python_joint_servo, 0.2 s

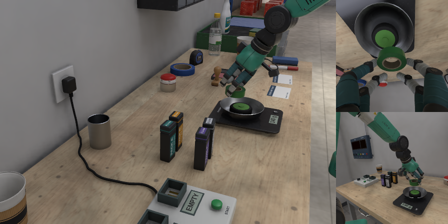R joints 59 8 123 1 20 -91, 300 -398 113, 25 -41 -88, 86 51 1, 58, tips 18 -37 147, 18 37 147, -18 18 146, -18 -19 146. Torso joints 735. Camera 851 391 484, -35 -82 -44, -92 38 1
arm.servo_j([1.031, 0.148, 2.144, 0.016, 0.347, -1.584])
arm.gripper.move(0.058)
arm.move_thumb(0.018, -0.037, 0.147)
arm.move_index(0.018, 0.037, 0.147)
arm.move_middle(-0.018, 0.018, 0.146)
arm.move_ring(-0.018, -0.019, 0.146)
torso.move(0.735)

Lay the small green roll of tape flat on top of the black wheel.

arm.servo_j([1.063, 0.118, 2.214, -0.008, 0.304, -1.562])
arm.gripper.move(0.056)
arm.move_thumb(0.018, -0.035, 0.146)
arm.move_index(0.018, 0.036, 0.147)
